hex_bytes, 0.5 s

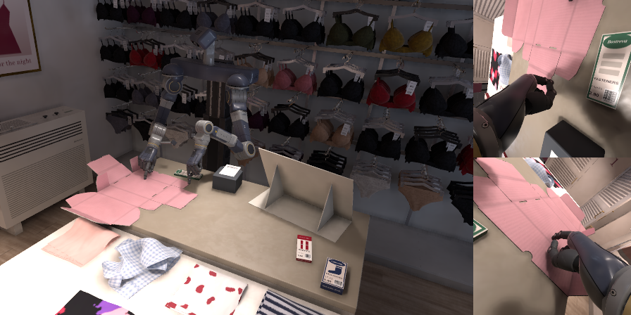R -399 822 1530, -10 98 -16, -20 -18 -96, 0, tips 33 78 94, 29 112 120, 5 41 64, -9 37 59, -22 37 55. L -123 762 1429, 41 91 -6, 74 -29 60, 0, tips 32 -78 95, 28 -106 124, 5 -40 64, -10 -37 59, -22 -38 55. Base. Camera 820, 3 41 91, 100 -7 0

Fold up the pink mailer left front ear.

804803802800800800FFF8008008008057F08038008008008008008008008008008537C089C800800800FFF800800800800800800800800800800800800800800800800800800
